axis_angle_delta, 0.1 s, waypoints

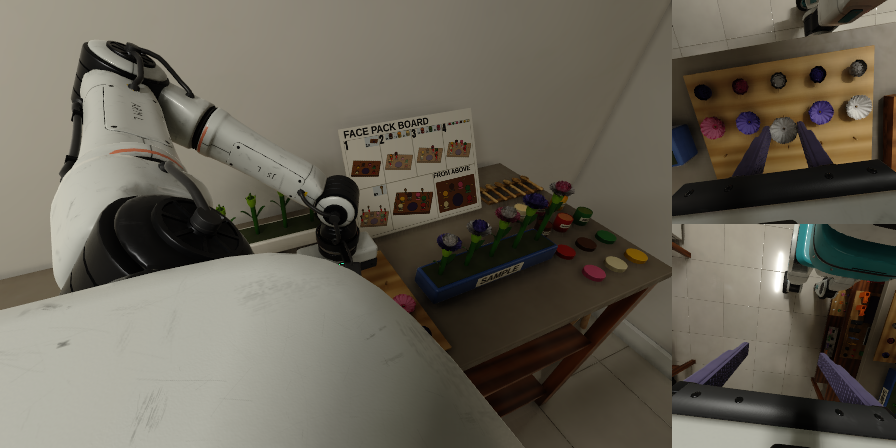R 331 -170 372, 0 0 -100, 0 100 0, 128. L 246 448 67, 0 0 -100, -100 -1 0, 49. Base. Head 69 39. Camera 101 80 602, 28 73 -63, 93 -36 0

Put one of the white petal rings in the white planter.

right position: 0.0 0.0 0.0
left position: 1.3 7.8 5.7; rotation: -0.46 -0.11 -0.88 0.4; gripper: 3.9
base: -0.1 0.0 0.0
head: -0.2 0.0
